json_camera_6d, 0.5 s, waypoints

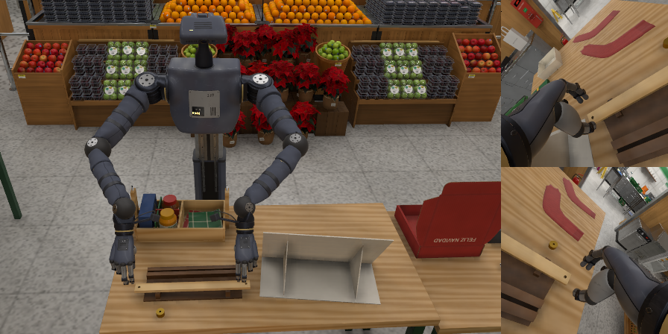R -401 357 1469, -2 83 56, 6 56 -83, 50, tips 15 14 124, 24 79 126, 7 79 125, -10 40 66, -21 39 60. L -33 355 1491, -2 83 56, -6 -56 83, 49, tips 15 -15 125, 24 -79 126, 6 -79 126, -10 -40 66, -21 -39 60. Base. Camera 1231, 2 -83 -56
{"right": {"position": [-0.401, 0.357, 1.469], "rotation": [0.998, -0.013, 0.063, 0.060, 0.561, -0.826], "gripper": 0.050, "thumb": [0.015, 0.014, 0.124], "index": [0.024, 0.079, 0.126], "middle": [0.007, 0.079, 0.125], "ring": [-0.010, 0.040, 0.066], "little": [-0.021, 0.039, 0.060]}, "left": {"position": [-0.033, 0.355, 1.491], "rotation": [-0.998, 0.015, -0.062, -0.059, -0.556, 0.829], "gripper": 0.049, "thumb": [0.015, -0.015, 0.125], "index": [0.024, -0.079, 0.126], "middle": [0.006, -0.079, 0.126], "ring": [-0.010, -0.040, 0.066], "little": [-0.021, -0.039, 0.060]}, "base": [0.000, 0.000, 0.000]}

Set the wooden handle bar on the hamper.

{"right": {"position": [-0.384, 0.390, 1.487], "rotation": [0.998, -0.013, 0.063, 0.060, 0.561, -0.826], "gripper": 0.049, "thumb": [0.015, 0.015, 0.124], "index": [0.023, 0.078, 0.126], "middle": [0.006, 0.080, 0.125], "ring": [-0.010, 0.040, 0.066], "little": [-0.021, 0.039, 0.060]}, "left": {"position": [-0.038, 0.389, 1.511], "rotation": [-0.998, 0.015, -0.062, -0.060, -0.556, 0.829], "gripper": 0.049, "thumb": [0.015, -0.014, 0.125], "index": [0.024, -0.079, 0.126], "middle": [0.006, -0.079, 0.126], "ring": [-0.010, -0.040, 0.066], "little": [-0.021, -0.039, 0.060]}, "base": [0.000, 0.000, 0.000]}
